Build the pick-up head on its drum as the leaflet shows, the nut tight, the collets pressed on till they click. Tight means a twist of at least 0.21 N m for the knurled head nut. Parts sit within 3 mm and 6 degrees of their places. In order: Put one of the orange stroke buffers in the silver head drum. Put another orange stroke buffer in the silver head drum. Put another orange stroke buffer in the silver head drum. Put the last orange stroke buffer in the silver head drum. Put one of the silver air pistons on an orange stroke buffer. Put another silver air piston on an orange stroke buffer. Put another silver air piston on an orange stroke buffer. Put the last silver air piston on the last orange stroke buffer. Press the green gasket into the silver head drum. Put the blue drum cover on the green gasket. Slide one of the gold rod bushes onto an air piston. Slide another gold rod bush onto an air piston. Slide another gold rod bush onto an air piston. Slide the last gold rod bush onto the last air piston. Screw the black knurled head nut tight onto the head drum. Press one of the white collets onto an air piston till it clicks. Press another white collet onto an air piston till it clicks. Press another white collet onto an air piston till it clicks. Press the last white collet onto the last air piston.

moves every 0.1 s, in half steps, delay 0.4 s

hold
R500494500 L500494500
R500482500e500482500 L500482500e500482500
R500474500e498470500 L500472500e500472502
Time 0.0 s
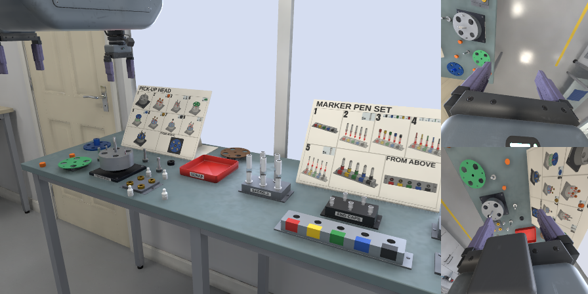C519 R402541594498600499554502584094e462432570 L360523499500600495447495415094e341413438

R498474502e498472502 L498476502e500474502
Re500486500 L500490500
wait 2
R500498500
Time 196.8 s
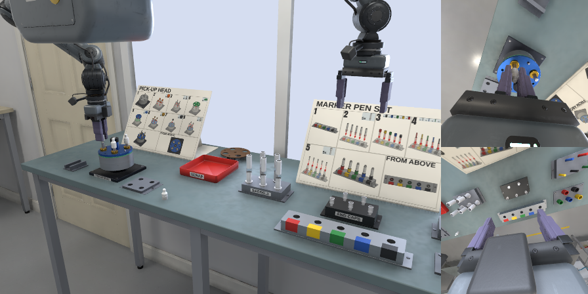C519 R590547462499600502578502437094e559438406 L390590550498600505525496597017e331479563

L500518498
L500514500
L500512498
hold
hold
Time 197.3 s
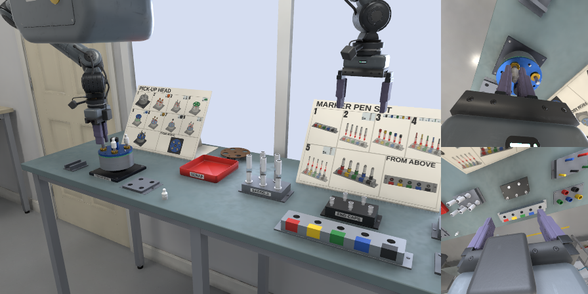C519 R590547462499600502578502437094e559438406 L391594550499600505524495597017e331481563

L500510498498500500515
hold
hold
hold
L500502500
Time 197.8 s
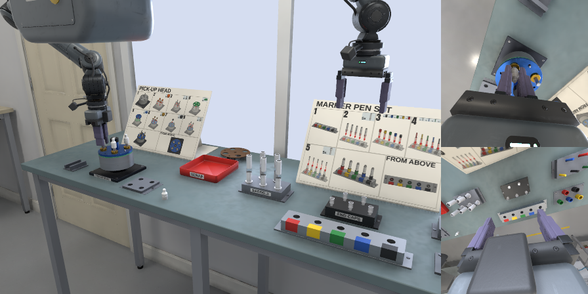C519 R590547462499600502578502437094e559438406 L391595550499600506524495597017e332481564

hold
L500484500
L500458500
L500438502
L500430502
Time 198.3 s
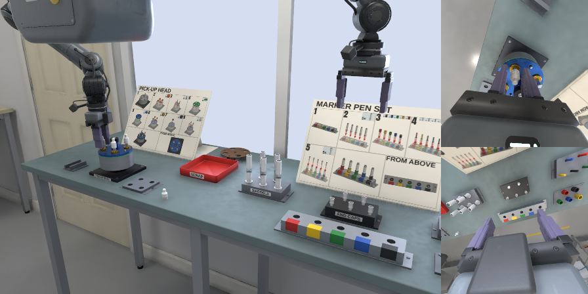C519 R590547462499600502578502437094e559438406 L391596550499600505524496597032e332482564

L509442493
L524462480500504500500
L545486461500506500500e550524534
L563508443500508502500e582548555
L573522435500510500500e608564553
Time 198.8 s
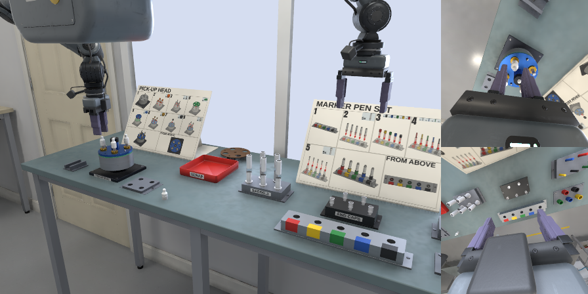C519 R590547462499600502578502437094e559438406 L391582550499600505524495597032e328476562

L574530432500510500500
L569532435500510500500
L571534437500510500500
L573536439500508500500e628562504
L573538435498508500500e639544497
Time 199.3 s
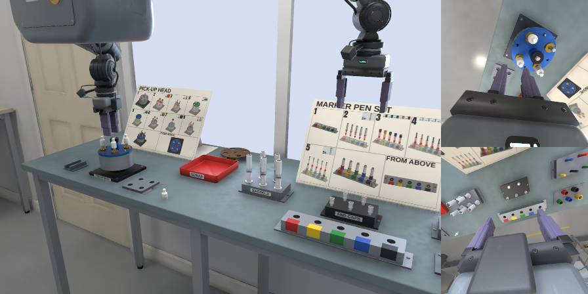C519 R590547462499600502578502437094e559438406 L406582537499600505531495595032e344485571

L573540437500510500500e641530493
L569542441500510500500e630528480
L569542441500510500500e609534466
L567540439500510500500e594540455
L567542439500510500500
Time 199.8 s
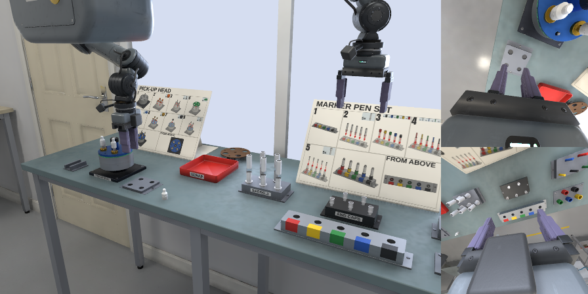C519 R590546462499600502578502437094e559438406 L426592519500600505539496592032e379502575

L565542443500510500500
L554540450498508500500
L543536461498506500500
L530528472500504500500
L518520481500504498500
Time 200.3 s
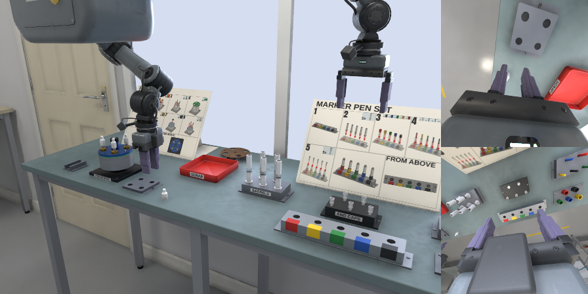C519 R590547462499600502578502437094e559438406 L445604503500600506548495588032e409512565

L509514493
hold
hold
hold
L500506498
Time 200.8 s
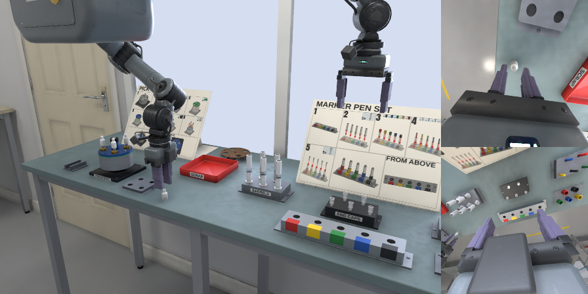C519 R590546462499600502578502437094e559438406 L454612495500600505552496585032e419518555

L500514496
L500532496
L500544498e501512488
L498538500e503508490
L500522500500500500500
hold
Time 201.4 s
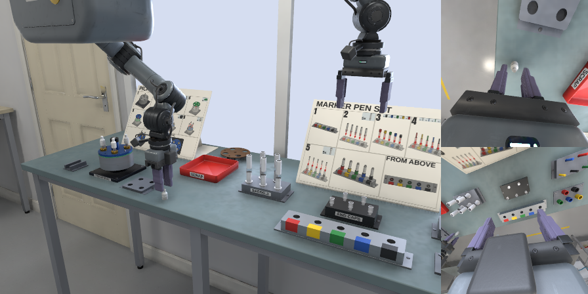C519 R590547462499600502578502437094e559438406 L454614494500600505552496585032e419519554

L500502500
hold
hold
L500500500500500500468
hold
